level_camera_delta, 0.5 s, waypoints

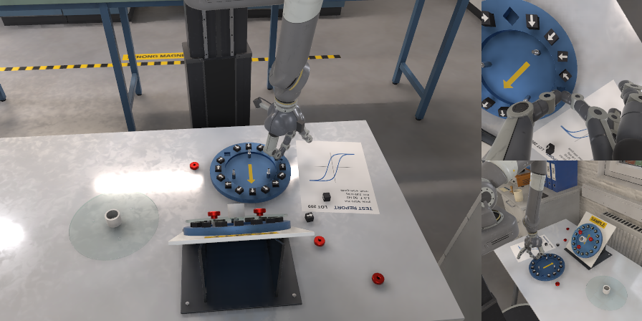R 120 811 899, -1 100 6, 68 -4 73, 0, tips 0 -11 175, 30 108 169, 0 6 178, -30 106 172. Base. Camera 1600, 0 69 73, 100 -1 0

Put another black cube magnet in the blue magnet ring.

R502472497500507498519t500485500i500511492m500518500r500519485 B500500500
